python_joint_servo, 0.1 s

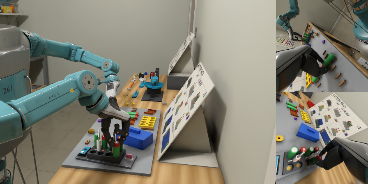R joints 72 47 -67 112 55 -67 32, 528 -156 83, 2 -1 -100, 87 50 1, 7, tips 16 31 124, 16 60 125, 7 45 62. L joints 67 66 -74 106 103 -48 -76, 476 248 25, 34 -3 -94, 9 100 0, 5, tips 15 -33 123, 16 -61 125, 7 -45 63. Torso joints 282. Camera 611 -827 442, -3 96 -28, 100 4 2
right.servo_j([1.258, 0.824, -1.168, 1.948, 0.959, -1.166, 0.554])
right.gripper.move(0.007)
right.move_thumb(0.016, 0.031, 0.124)
right.move_index(0.016, 0.060, 0.125)
right.move_middle(0.007, 0.045, 0.062)
left.servo_j([1.177, 1.160, -1.286, 1.842, 1.804, -0.845, -1.334])
left.gripper.move(0.005)
left.move_thumb(0.015, -0.033, 0.123)
left.move_index(0.016, -0.061, 0.125)
left.move_middle(0.007, -0.045, 0.063)
torso.move(0.282)

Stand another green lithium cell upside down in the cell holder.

right.servo_j([1.260, 0.824, -1.166, 1.950, 0.961, -1.169, 0.555])
right.gripper.move(0.008)
right.move_thumb(0.016, 0.029, 0.124)
right.move_index(0.016, 0.062, 0.125)
left.servo_j([1.176, 1.158, -1.287, 1.840, 1.803, -0.843, -1.334])
left.gripper.move(0.000)
left.move_thumb(0.016, -0.043, 0.120)
left.move_index(0.017, -0.052, 0.122)
left.move_middle(0.007, -0.044, 0.063)
